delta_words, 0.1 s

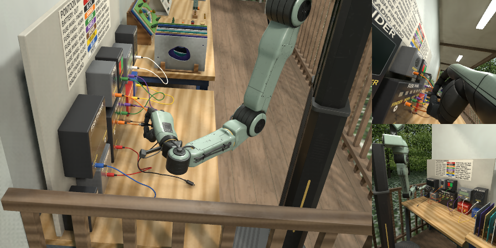R -103 753 1148, -47 54 70, 5 -77 63, 0, tips 23 42 129, 25 68 131, 8 54 76, -13 51 67. Base. Camera 964, 3 54 84, 100 -6 0

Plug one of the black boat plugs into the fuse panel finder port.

R left 28 down 44 away 31 tipnear 1t500508496i501492495m500500501r500500500 B500500500
